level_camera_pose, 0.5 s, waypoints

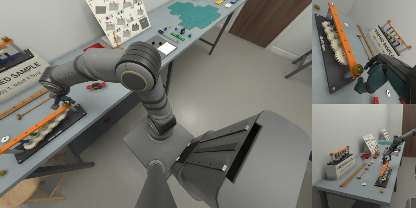R -436 460 239, 0 100 0, -97 0 24, 16, tips 14 19 90, 14 59 91, 5 36 62. Base. Camera 551, 0 90 44, 100 0 0
R391615310500600500403500524016t500500500i500500500m500500500 B500500500

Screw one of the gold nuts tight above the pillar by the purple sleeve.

R391615301500600500403500524016
